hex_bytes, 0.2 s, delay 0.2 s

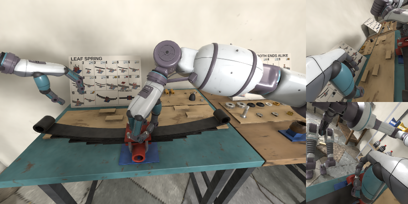R -27 289 274, -4 100 -6, -66 -7 -74, 5, tips 25 40 134, 32 74 136, 9 56 78. L -335 223 426, 19 97 18, -69 26 -68, 57, tips 21 -19 153, 30 -97 155, 6 -96 155. Base. Head -4 31. Camera 392, 0 52 86, 100 0 0

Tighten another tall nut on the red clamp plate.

800800800800800800DF38007D68007D0833800800800844800800800800800800861800800800800800800800800800800800800800800
